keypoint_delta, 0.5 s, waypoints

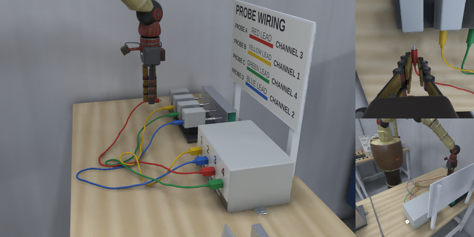R -89 442 1181, -1 100 0, 24 0 -97, 12. Camera 515, 0 40 92, 100 0 0

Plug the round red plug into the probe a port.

R513504502504500489499500513
